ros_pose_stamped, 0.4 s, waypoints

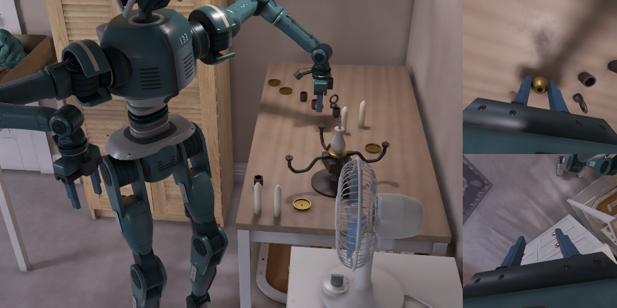R 316 -376 1082, 9 2 -100, -29 96 -1, 60. L 119 630 895, 0 0 -100, -70 71 0, 32. Base. Camera 1464 -779 1940, -68 50 -54, 61 79 -3
right_pose: {position: {x: 0.3161, y: -0.3761, z: 1.0816}, orientation: {x: -0.146, y: 0.988, z: 0.004, w: 0.044}}
right_gripper: {position: 0.0603}
left_pose: {position: {x: 0.1185, y: 0.6301, z: 0.8951}, orientation: {x: 0.380, y: -0.925, z: 0.000, w: 0.000}}
left_gripper: {position: 0.0324}
base: {forward: 0.0000, left: 0.0000, turn_left: 0.000}

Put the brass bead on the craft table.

right_pose: {position: {x: 0.3161, y: -0.3764, z: 1.0816}, orientation: {x: -0.146, y: 0.988, z: 0.004, w: 0.044}}
left_pose: {position: {x: 0.1154, y: 0.6335, z: 0.8596}, orientation: {x: 0.380, y: -0.925, z: -0.001, w: 0.000}}
left_gripper: {position: 0.0293}
